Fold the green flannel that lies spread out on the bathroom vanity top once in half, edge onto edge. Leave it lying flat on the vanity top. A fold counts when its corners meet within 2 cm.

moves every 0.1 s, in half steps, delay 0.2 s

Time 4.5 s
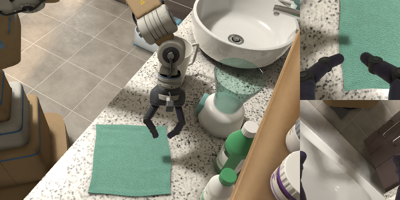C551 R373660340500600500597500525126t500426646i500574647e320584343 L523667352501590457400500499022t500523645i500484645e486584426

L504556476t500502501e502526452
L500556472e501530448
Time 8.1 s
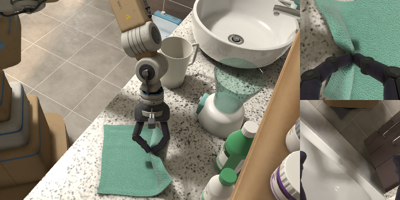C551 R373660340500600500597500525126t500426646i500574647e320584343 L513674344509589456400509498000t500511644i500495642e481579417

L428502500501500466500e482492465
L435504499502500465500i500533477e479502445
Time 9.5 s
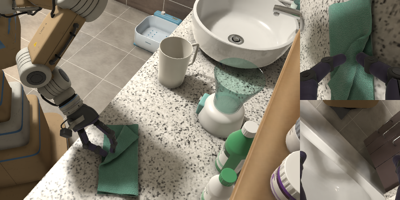C551 R373660340500600500597500525126t500426646i500574647e321584343 L484677344559569457424564498019t500519646i500484646e469585388

L497488503499500508500
L493472503499500521500
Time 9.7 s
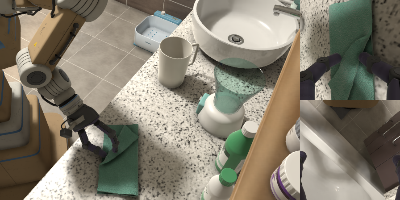C551 R373660340500600500597500525126t500426646i500574647e321584343 L484677344559569458424564498026t500521646i500479647e469585389

L487452503498500530500t500512500i500488500
L483430501498500532500t500513500i500487500
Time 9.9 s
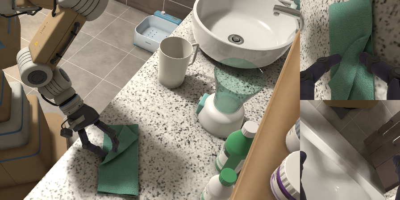C551 R373660340500600500597500525126t500426646i500574647e321584343 L484677344557570457422563498025t500521646i500480646e471585391

L480414501499500534500
L477404500501500533500t500504500
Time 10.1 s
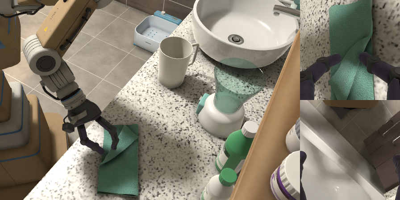C551 R373660340500600500597500525126t500426646i500574647e321584343 L483672344549576457416554498029t500523646i500478646e476582400

L479410499500500528500e511488561
L484430500499500521500
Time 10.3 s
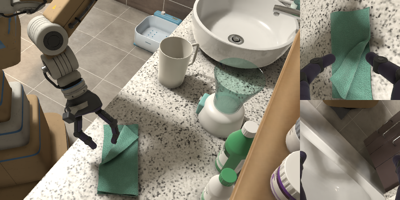C551 R373660340500600500597500525126t500426646i500574647e321584343 L481663344539581457410543497047t500533646i500469646e479578411

L490456500500500513500
L493478501501500507500
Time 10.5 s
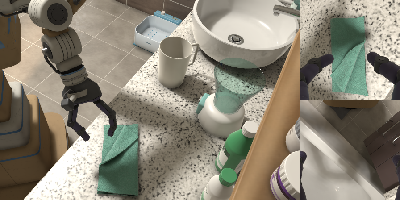C551 R373660340500600500597500525126t500426646i500574647e321584343 L478654344530585457405532498050t500534646i500467646e481577419

hold
hold
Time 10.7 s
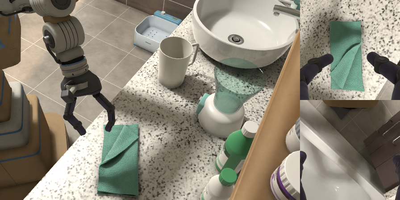C551 R373660340500600500597500525126t500426646i500574647e321584343 L477649344525586456404527498050t500534646i500467646e481576422

hold
hold
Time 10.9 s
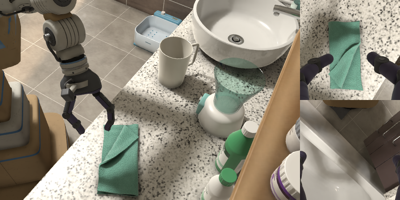C551 R373660340500600500597500525126t500426646i500574647e321584343 L477648344524587457403526498050t500534646i500467646e481576422

L497496503
L497494503
hold
L497496503
hold
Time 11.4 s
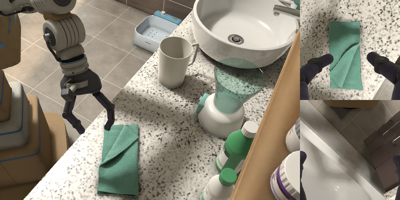C551 R373660340500600500597500525126t500426646i500574647e321584343 L477648344524587457403526498050t500534646i500467646e481576422

hold
L510500510502504506500
L526504520507506512500
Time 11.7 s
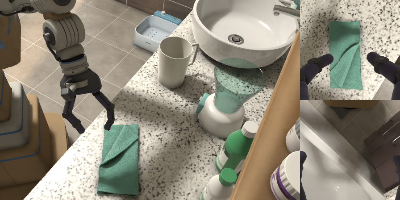C551 R373660340500600500597500525126t500426646i500574647e321584343 L477648344524587457403526498050t500534646i500467646e481576422

L543508527511510520500
L548514531513512526500
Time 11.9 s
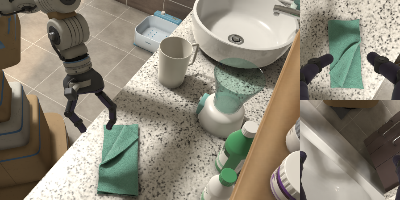C551 R373660340500600500597500525126t500426646i500574647e321584343 L479649345520588458403523500050t500534646i500467646e482577423

L549518532514512527500
L547522529516512526500e501500494
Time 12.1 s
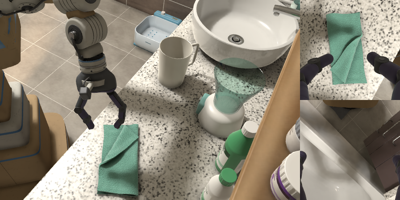C551 R373660340500600500597500525126t500426646i500574647e321584343 L484650348511592461401514505050t500534646i500467646e484581427

L539526523513512523500e479460481
L531522519511510517500e468444470
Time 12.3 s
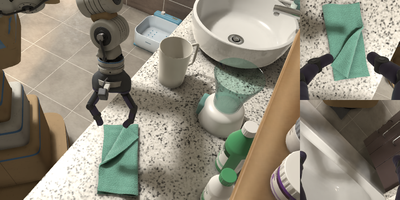C551 R373660340500600500597500525126t500426646i500574647e321584343 L489653352499594467401503511050t500534646i500467646e486584429

L530520522510508515500e470460460
L533530522511510520500e480486444
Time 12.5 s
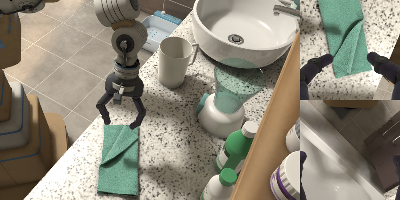C551 R373660340500600500597500525126t500426646i500574647e320584343 L493656354490595472401494515050t500534646i500467646e484580428

L536542522512512524500e495516430
L532550518513512526500e506544425
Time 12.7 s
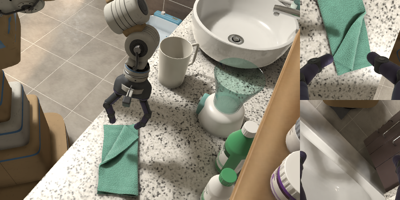C551 R373660340500600500597500525126t500426646i500574647e320584343 L497659356483596476402487518050t500534646i500467646e481575424

L524554514513512526500
L513554513510516522500
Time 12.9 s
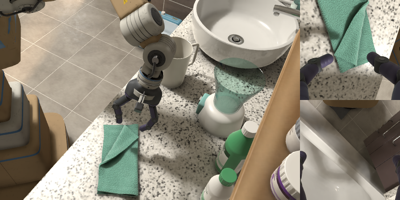C551 R373660340500600500597500525126t500426646i500574647e321584343 L501664358473595483405477521050t500534646i500467646e480576417

L506554511506516521500
L496542508502510512500
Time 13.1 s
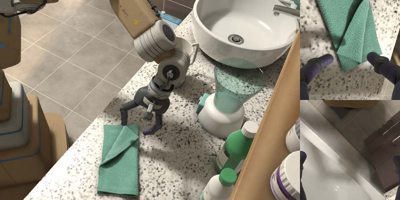C551 R373660340500600500597500525126t500426646i500574647e321584343 L503671359463592490409466525050t500534646i500467646e481583409

L487528506
L478512505
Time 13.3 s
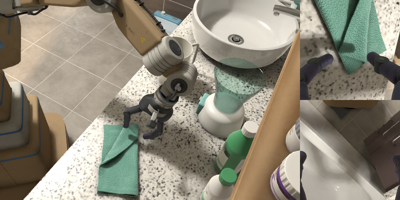C551 R373660340500600500597500525126t500426646i500574647e320584343 L504677360456590494413459529050t500534646i500467646e483592404

L475500505
L480484504
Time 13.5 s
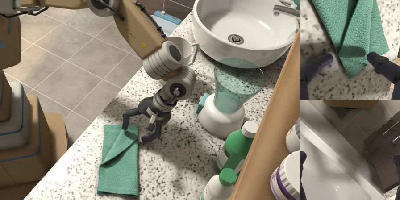C551 R373660340500600500597500525126t500426646i500574647e320584343 L502680361456589494414459530050t500534646i500467646e483594403

L484470503
L480466504
